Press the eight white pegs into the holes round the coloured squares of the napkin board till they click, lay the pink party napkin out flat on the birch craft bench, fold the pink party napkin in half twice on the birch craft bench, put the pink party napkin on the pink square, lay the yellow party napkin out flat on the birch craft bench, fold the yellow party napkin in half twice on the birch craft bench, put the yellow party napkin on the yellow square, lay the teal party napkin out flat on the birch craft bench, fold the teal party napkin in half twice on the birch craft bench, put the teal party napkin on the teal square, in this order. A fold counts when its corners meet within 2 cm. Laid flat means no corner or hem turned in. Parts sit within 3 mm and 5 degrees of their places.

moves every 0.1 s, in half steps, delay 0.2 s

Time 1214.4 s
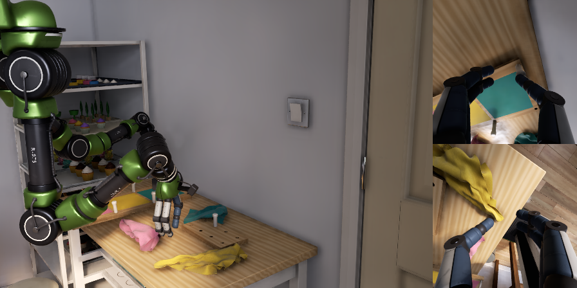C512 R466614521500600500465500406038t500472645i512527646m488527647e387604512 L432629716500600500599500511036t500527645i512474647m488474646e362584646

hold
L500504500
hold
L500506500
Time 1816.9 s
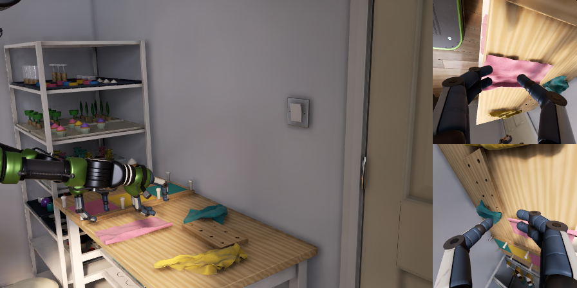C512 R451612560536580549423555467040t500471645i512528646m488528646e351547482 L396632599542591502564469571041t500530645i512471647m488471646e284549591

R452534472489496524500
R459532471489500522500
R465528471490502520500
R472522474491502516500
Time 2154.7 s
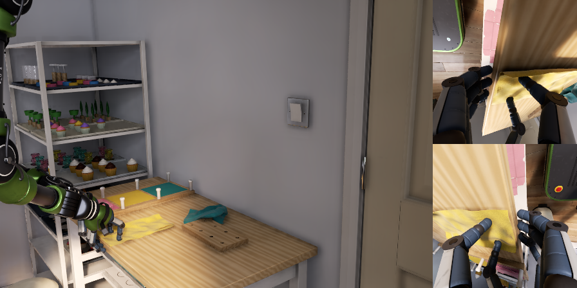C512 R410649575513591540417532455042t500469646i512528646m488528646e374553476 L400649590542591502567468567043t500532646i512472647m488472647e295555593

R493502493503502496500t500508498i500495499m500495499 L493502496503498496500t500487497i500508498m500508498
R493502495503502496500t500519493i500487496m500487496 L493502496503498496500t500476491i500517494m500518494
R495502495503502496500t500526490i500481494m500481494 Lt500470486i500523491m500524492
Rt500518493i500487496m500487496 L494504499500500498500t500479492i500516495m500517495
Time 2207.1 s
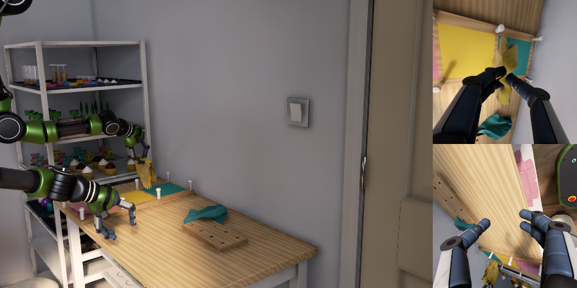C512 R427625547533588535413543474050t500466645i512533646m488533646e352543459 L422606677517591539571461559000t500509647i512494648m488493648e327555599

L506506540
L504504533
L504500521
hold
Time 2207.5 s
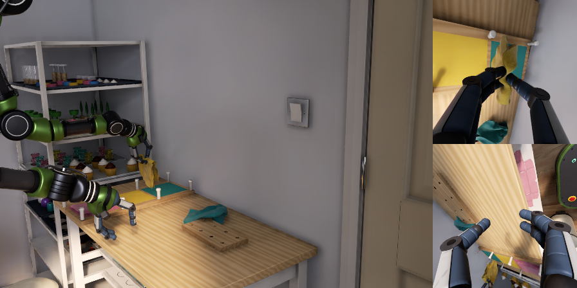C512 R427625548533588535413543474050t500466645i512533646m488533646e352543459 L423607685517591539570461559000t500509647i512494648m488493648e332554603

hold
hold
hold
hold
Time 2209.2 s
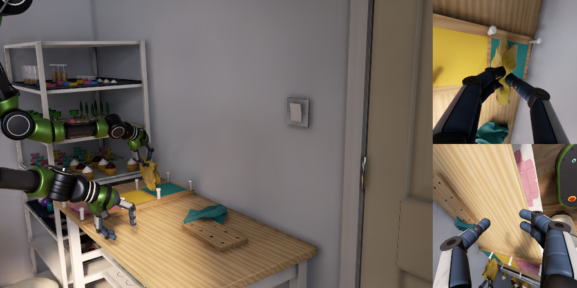C512 R427625547533588535413543474050t500466645i512533646m488533646e352543459 L425610683517590539570461559000t500509647i512494648m488493648e332554602

L498522489502504500500
L496522491502504502500
L491522492502504502500
L489520492500504502500
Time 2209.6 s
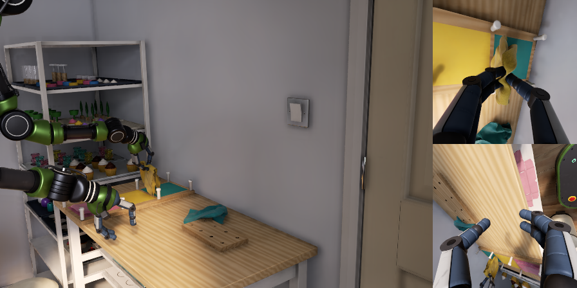C512 R427625547533588535413543474050t500466645i512533646m488533646e352543459 L425614681518590539571461558000t500509647i512494648m488493648e332554602

L485518491500504502500
L482518490
L480516490
L478516489500502502500
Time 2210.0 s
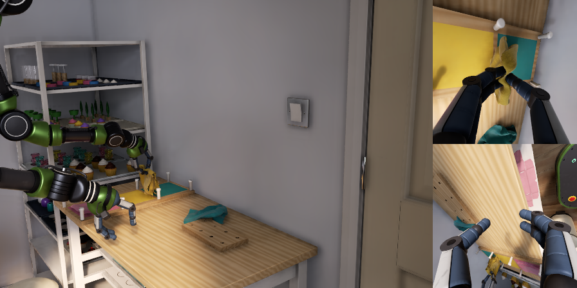C512 R427625547533588535413543474050t500466645i512533646m488533646e352543459 L424618679517591539573462557000t500509647i512494648m488493648e331554601

L480514490
L480514490
L480514490500502502500
L478514489
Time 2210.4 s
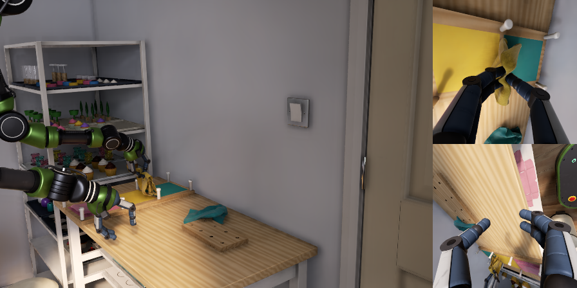C512 R427625547533588535413543474050t500466645i512533646m488533646e352543459 L421621678517591538574463556000t500509647i512494648m488493648e329555600

L480514490
L480514490500502500500
L480514490502502502500
L480514488
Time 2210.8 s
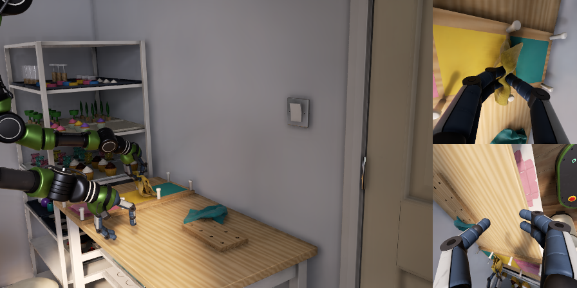C512 R427625547533588535413543474050t500466645i512533646m488533646e352543459 L417623676516591538575464555000t500509647i512494648m488493648e326555598

L480514490500502502500
L480514490
L480514490500502502500
L480516488
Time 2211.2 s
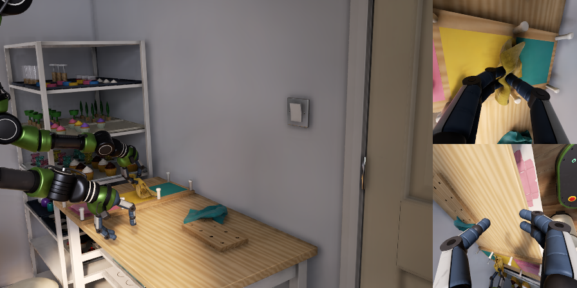C512 R427625547533588535413543474050t500466645i512533646m488533646e352543459 L414626674516591538576464554000t500509647i512494648m488493648e324556597

L480516488500502502500
L480516488
L480516490
L482516490500502502500
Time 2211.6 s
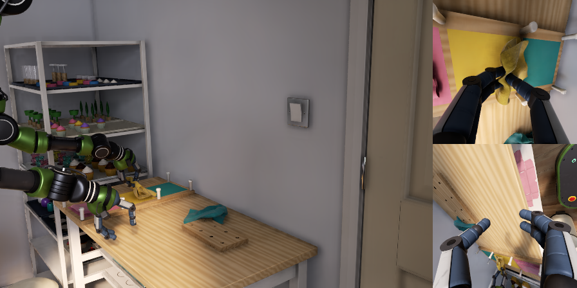C512 R427625547533588535413543474050t500466645i512533646m488533646e352543459 L411629673515591538577465554000t500509647i512494648m488493648e322556595

L482516488
L482514488
L480514488
L480514488
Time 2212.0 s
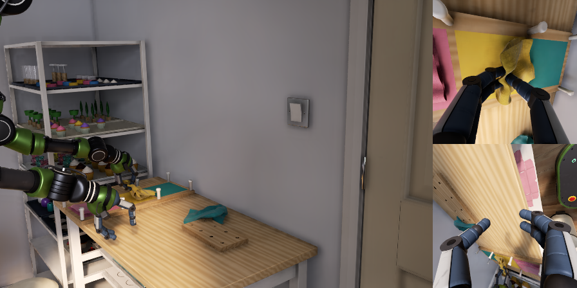C512 R427625547533588535413543474050t500466645i512533646m488533646e352543459 L408632671515592537578466553000t500509647i512494648m488493648e320556594

L480516490
L480516490
L480516490
L482516488
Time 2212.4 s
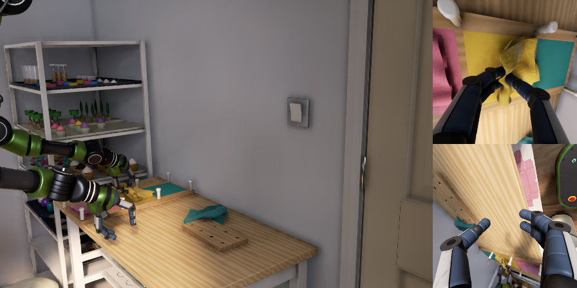C512 R427625547533588535413543474050t500466645i512533646m488533646e352543459 L405634669515592537578466553000t500509647i512494648m488493648e318557593

L482516488
L482514488
L484512491
L487510493
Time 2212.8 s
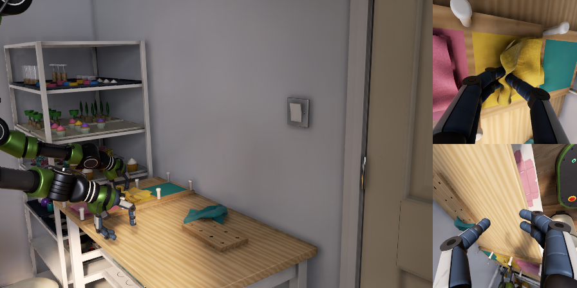C512 R427625547533588535413543474050t500466645i512533646m488533646e352543459 L402637667515592537578466553000t500509647i512494648m488493648e316557591

hold
hold
hold
L496500497502502500500
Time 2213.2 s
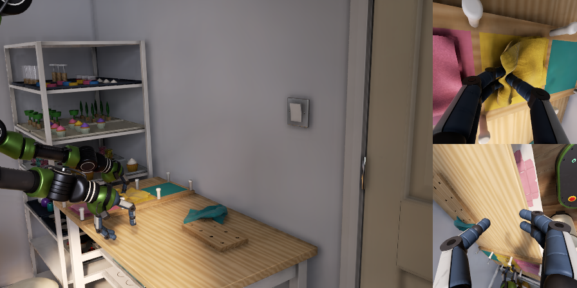C512 R427625547533588535413543474050t500466645i512533646m488533646e352543459 L400639666515592537578466553000t500509647i512494648m488493648e315557591

L495500495502504500500
L493500495504506501500
L493502493504506503500
L493502493505508503500
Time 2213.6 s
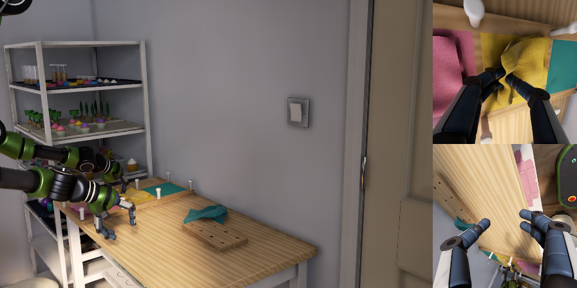C512 R427625547533588535413543474050t500466645i512533646m488533646e352543459 L400639666515591538579466552000t500509647i512494648m488493648e314557590

L494502491505508503500
L494502491506508501500
L494502491506508501500
L493500493
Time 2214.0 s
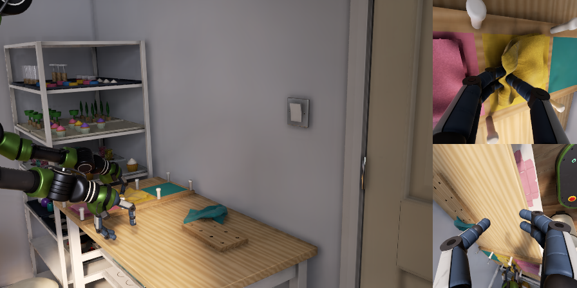C512 R427625547533588535413543474050t500466645i512533646m488533646e352543459 L399639665515591540581466547000t500509647i512494648m488493648e313557589

L495500495504504501500
hold
hold
hold
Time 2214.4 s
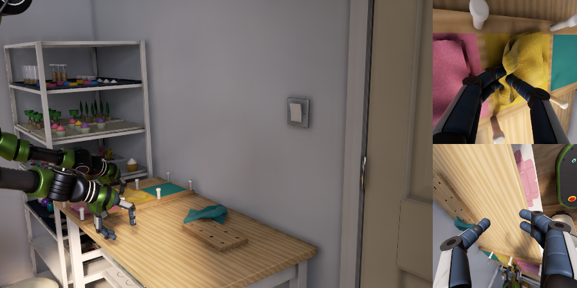C512 R427625547533588535413543474050t500466645i512533646m488533646e352543459 L398640664516590542583465544000t500509647i512494648m488493648e312557588

hold
L502494502
L507488505
L513480509498498498500
L516474511498496498500
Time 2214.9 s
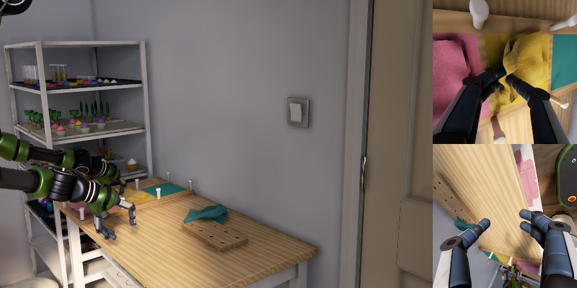C512 R427625547533588535413543474050t500466645i512533646m488533646e352543459 L398640664516589542583465543000t500509647i512494648m488493648e311557588

L518472514499496496500
L520470514501496496500
L520470514501496496500
L522472514501496496500
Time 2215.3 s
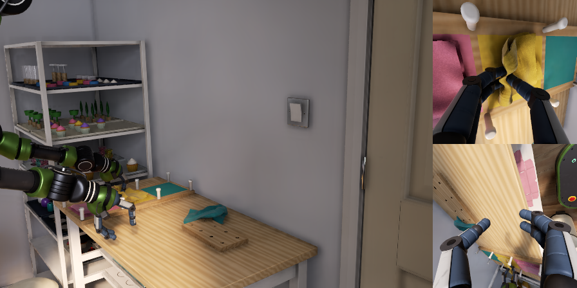C512 R427625547533588535413543474050t500466645i512533646m488533646e352543459 L400636665517589541582464545000t500509647i512494648m488493648e312557589

L520472514499496496500
L519472516499496496500
L520470514498496498500
L522470514498496498500
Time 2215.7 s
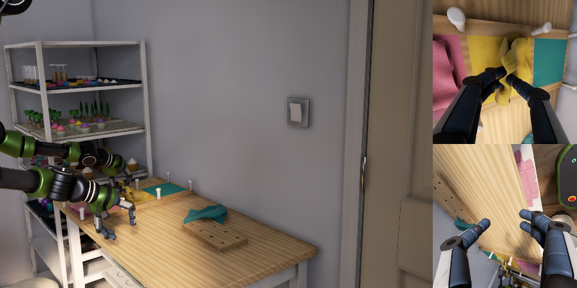C512 R427625547533588535413543474050t500466645i512533646m488533646e352543459 L404631668518589542580462547000t500509647i512494648m488493648e314557590

L522472513498496498500
L522474513499496496500
L522472513499496496500
L522470514499496496500
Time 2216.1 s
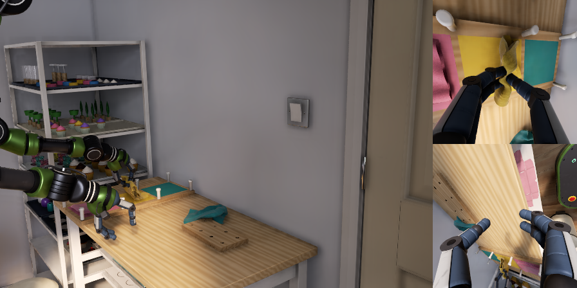C512 R427625547533588535413543474050t500466645i512533646m488533646e352543459 L408627670518589542578461549000t500509647i512494648m488493648e316557592

L520470514501496496500
L518470514501496496500
L516468511
L516466509498498498500
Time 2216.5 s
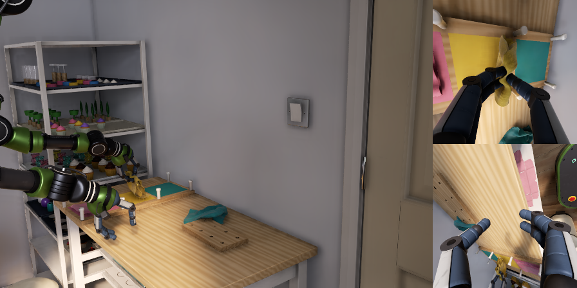C512 R427625547533588535413543474050t500466645i512533646m488533646e352543459 L411622673519589541576460551000t500509647i512494648m488493648e319557593

L515464509498498498500
L515464509498498498500
L513464509498496498500
L513464509
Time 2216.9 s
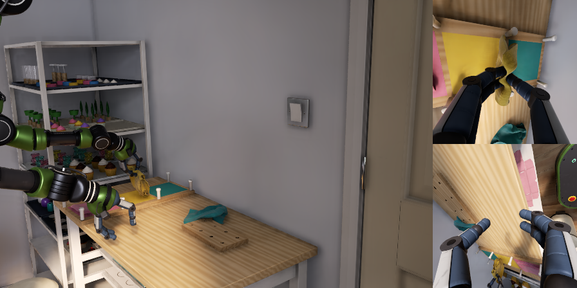C512 R427625547533588535413543474050t500466645i512533646m488533646e352543459 L414617675520589541575459552000t500509647i512494648m488493648e321556595

L513464509499498496500
L513464509
L512464511501498496500
L512464511
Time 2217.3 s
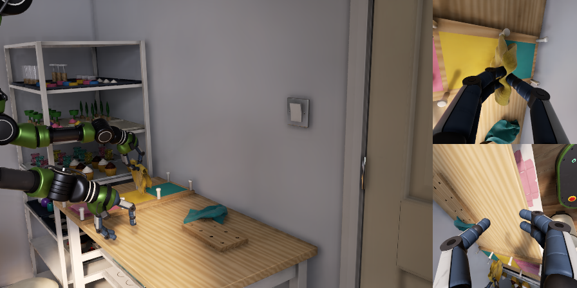C512 R427625547533588535413543474050t500466645i512533646m488533646e352543459 L417611676520589541573458554000t500509647i512494648m488493648e322556596

L511470508500496498500
L509476504
hold
L502492500
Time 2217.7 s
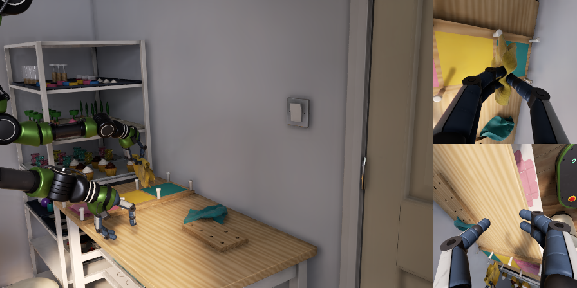C512 R427625547533588535413543474050t500466645i512533646m488533646e352543459 L419605678521588541572457555000t500509647i512494648m488493648e324556597

hold
hold
hold
hold
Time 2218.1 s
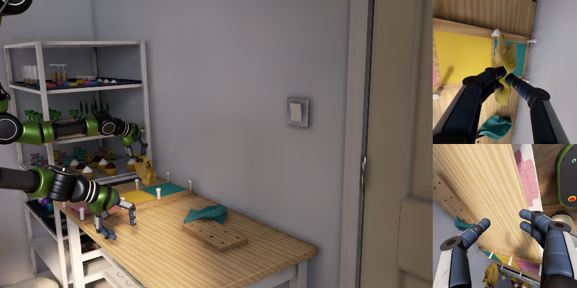C512 R427625547533588535413543474050t500466645i512533646m488533646e352543459 L420604679521588542571457555000t500509647i512494648m488493648e324556597

L499498496 B500501500
L502498492 B500503500
L504498489 B500505500
L509500487 B500507500
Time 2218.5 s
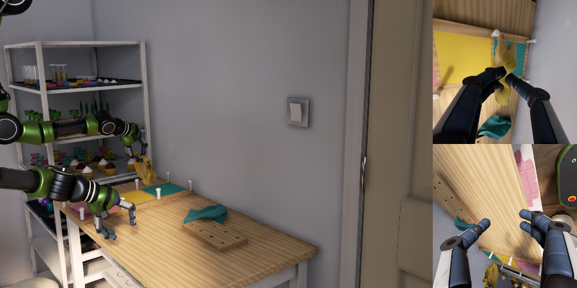C512 R427625548533588535413543474050t500466645i512533646m488533646e352543459 L420604679521588542571457555000t500509647i512494648m488493648e324556597

L511500484 B500509500
L514500478 B500511500
L515498476498500500500 B500513500
L518498473 B500514500
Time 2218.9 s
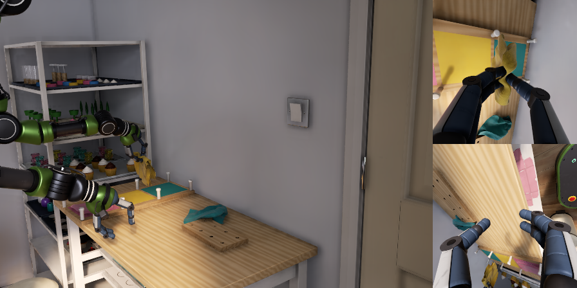C512 R425625550533588535413543474050t500466645i512533646m488533646e350543462 L420604679521588542571457555000t500509647i512494648m488493648e323556599

L518498469 B500514500
L521500467 B500515500
L523498466 B500515501
L523498466 B500515501
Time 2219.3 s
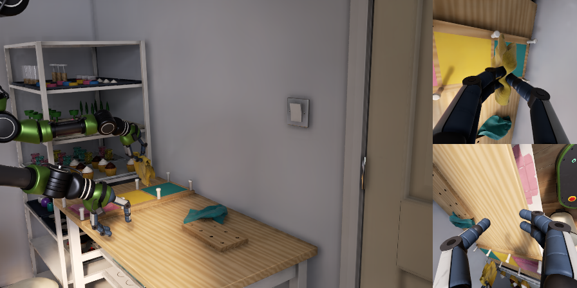C512 R422625555533588535413543474050t500466645i512533646m488533646e347543467 L419604679521589541571457556000t500509647i512494648m488493648e320556604

L523498466 B500515500
L521498467 B500515500
L520500469 B500514500
L518500471 B500513500
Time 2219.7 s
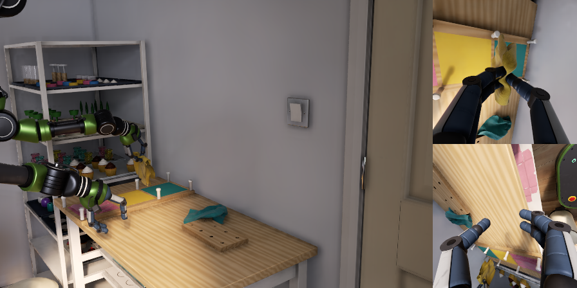C512 R418625560533588535413543474050t500466645i512533646m488533646e343543472 L419604679521589541571457556000t500509647i512494648m488493648e317555609

L518498473 B500512500
L515498476 B500510500
L514498478 B500508500
L512498482 B500506500
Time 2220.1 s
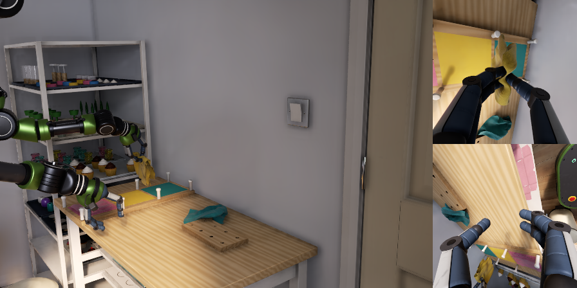C512 R414625565533588535413543474050t500466645i512533646m488533646e339543477 L419604679521589541571457556000t500509647i512494648m488493648e315555613

B500504500
L504498491 B500502500
hold
hold
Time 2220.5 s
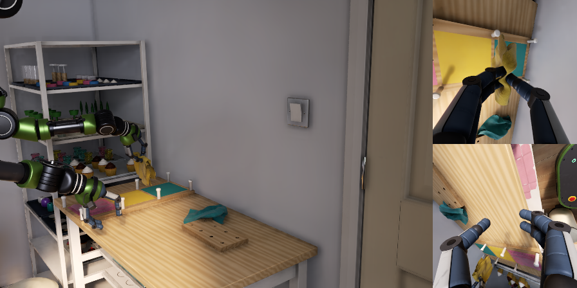C512 R412625567533588535413543474050t500466645i512533646m488533646e338543479 L420604679521589541571457556000t500509647i512494648m488493648e315555615

hold
hold
hold
hold
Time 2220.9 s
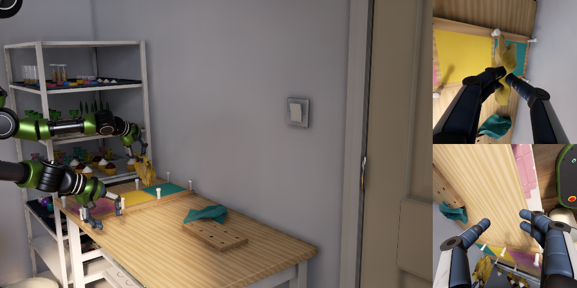C512 R412625567533588535413543474050t500466645i512533646m488533646e337543479 L420604678521589541571457556000t500509647i512494648m488493648e315555615

R502498511t500495500i500506500m500505500
R507496524500498502500t500486500i500514500m500513500 L498498502500500498500
R513492539501498504500t500479500i500522500m500521500 L498498502499502496500
R519490551501496506500t500479500i500521500m500521500 L497500504
R519490557501496506500m500514500 L497500504499502496500
R523490560501496506500 L497500504499502496500
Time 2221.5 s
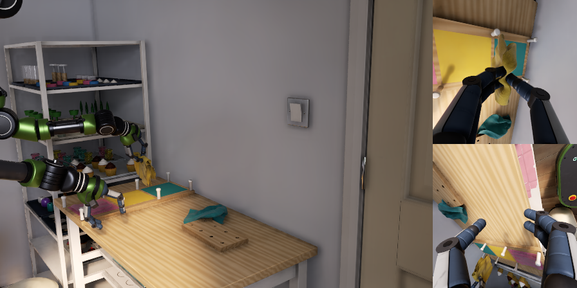C512 R414624570531588536413542474073t500454646i512544647m488544647e339544481 L420604678522589541571457555000t500509647i512494648m488493648e315555615

R521490557501496506500t500498500 L498500502499502496500
R522490555501496506500 L498498502499502496500
R520488555501496506500 L498498502497502493500
R520488555501496506500
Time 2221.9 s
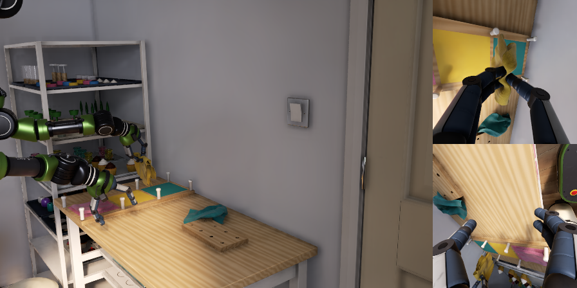C512 R417623580527589537412539472100t500441646i512558647m488558647e343548487 L420604679525588540571455555000t500509647i512494648m488493648e314555615

R517490556501496506500 L497500504499504496500
R517490556501496506500 L497500504499504496500
R519492559501498506500 L495500503499502496500
R521492559501498506500 L498500502499502494500
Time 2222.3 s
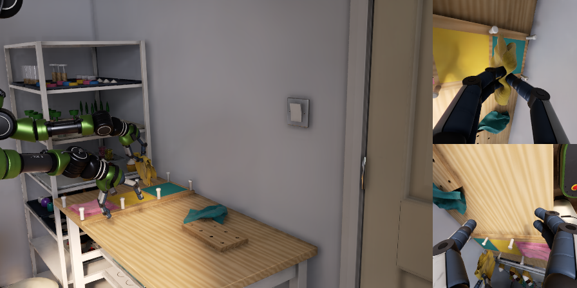C512 R421621590523590537411535470100t500441646i512558647m488558647e347552494 L420604679528588538570454555000t500509647i512494648m488493648e313555615

R521494559503498507500 L497500504499502496500
R521496559503498507500 L495500503499502496500
R519500559505500507500 L495500503499502496500
R519502559507500507500 L498500502497502493500
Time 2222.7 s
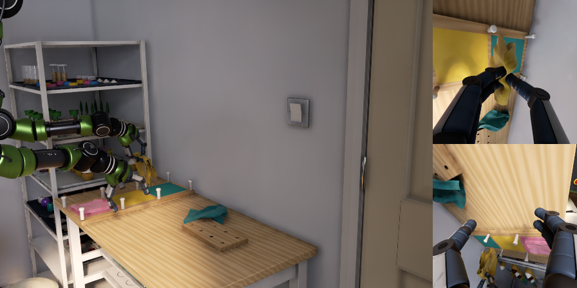C512 R424620600519590538411532469100t500441646i512558647m488558647e353554502 L420604680531588537570453554000t500509647i512494648m488493648e312556615

R517504558507500507500 L498500502
R517506558507502507500 L497500504499502496500
R517506556507502507500 L497498504499504496500
R519508557507502507500 L497498504499504496500
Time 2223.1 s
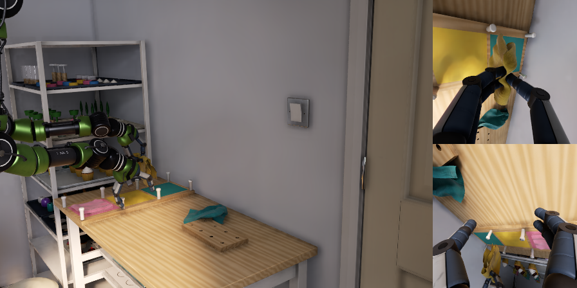C512 R427621610515590541409529470100t500441646i512558647m488558647e358556510 L420604681534587536569451554000t500509647i512494648m488493648e311556615

R519508557509502508500 L497498504499502496500
R521508559509502508500 L498500502499502496500
R519508559509500508500 L498500502499502496500
R519506559507500507500 L498500502499502494500
